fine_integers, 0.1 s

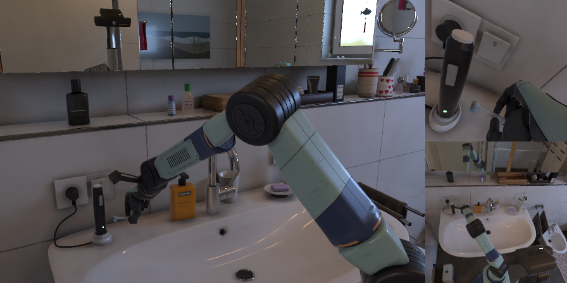R 661 268 39, 14 20 -97, 99 -12 11, 1, tips 18 33 107, 19 54 108, 6 44 65, -10 41 59, -21 40 53. Camera -279 554 501, 83 -50 -23, -52 -86 0
66114,26807,3863,-22835,-20392,-3671,108,1765,3294,10656,1919,5435,10788,637,4368,6537,-958,4081,5874,-2125,4016,5278

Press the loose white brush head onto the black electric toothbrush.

65914,27418,6974,-22842,-18559,-6384,0,1833,3385,10538,1979,5080,10617,637,4450,6413,-967,4081,5881,-2126,4103,5222
